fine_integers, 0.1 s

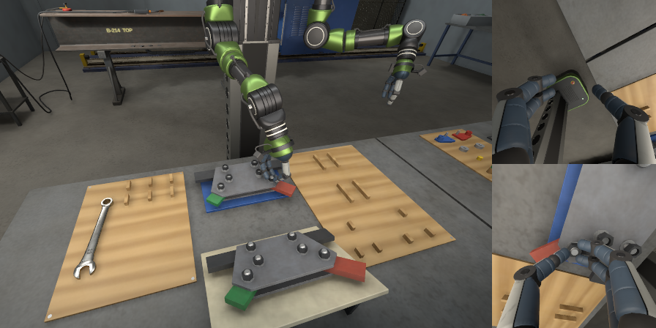R 565 -136 53, -4 -1 -100, -90 -43 4, 9, tips 0 -15 144, 12 14 146, -12 9 144. L 349 453 164, -1 0 -100, 83 -56 0, 55, tips 0 37 146, 12 -35 146, -12 -36 146. Base. Camera 1048 -387 537, -73 25 -63, 29 96 4
56503,-13609,5324,26324,-16574,-420,892,0,-1460,14384,1152,1381,14620,-1151,902,14433,34901,45252,16356,-27777,-14647,104,5504,0,3657,14565,1151,-3497,14619,-1152,-3618,14643,0,0,0

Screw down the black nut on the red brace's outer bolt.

56596,-13799,5923,28028,-13555,-282,1148,0,-1619,14330,1152,1639,14567,-1151,1063,14381,34885,45224,16375,-27765,-14640,86,5548,0,3652,14570,1151,-3527,14623,-1151,-3626,14638,-9,19,5
